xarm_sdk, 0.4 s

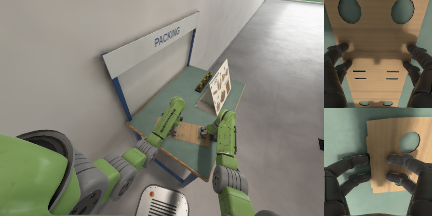R 532 -204 0, 1 11 -99, 2 99 11, 29, tips 18 -23 130, 18 22 131, -18 22 131, -18 -22 130. L 540 39 17, 0 0 -100, 100 -3 0, 106, tips 19 61 147, 18 -61 147, -18 -61 147, -18 60 147. Base. Head 14 50. Camera 104 18 752, 62 16 -77, 24 -97 0
right.set_servo_cartesian([531.6, -203.8, -0.5, 173.9, 0.5, 178.8])
right.set_gripper_position(194)
right.move_thumb(18.4, -22.7, 130.2)
right.move_index(18.4, 22.1, 130.5)
right.move_middle(-18.4, 21.8, 130.7)
right.move_ring(-18.4, -22.1, 130.5)
left.set_servo_cartesian([540.3, 39.4, 16.6, -179.9, 0.3, 88.1])
left.set_gripper_position(716)
left.move_thumb(18.5, 60.9, 146.6)
left.move_index(18.4, -61.3, 146.6)
left.move_middle(-18.4, -60.7, 146.8)
left.move_ring(-18.4, 60.1, 146.5)
base.move(0.0, 0.0, 0.0)
head.move(14.2, 50.3)

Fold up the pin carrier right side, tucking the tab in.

right.set_servo_cartesian([532.1, -196.8, -3.2, 174.0, 0.4, 178.8])
right.set_gripper_position(198)
right.move_thumb(18.4, -22.9, 130.6)
right.move_index(18.4, 22.9, 130.9)
right.move_middle(-18.4, 22.2, 130.9)
right.move_ring(-18.4, -22.4, 130.7)
left.set_servo_cartesian([536.1, 39.9, 2.0, -179.9, -0.3, 88.4])
left.set_gripper_position(615)
left.move_thumb(18.5, 60.8, 146.6)
left.move_index(18.4, -55.0, 148.1)
left.move_middle(-18.4, -56.1, 147.5)
left.move_ring(-18.4, 54.9, 147.8)
base.move(0.0, 0.1, 0.0)
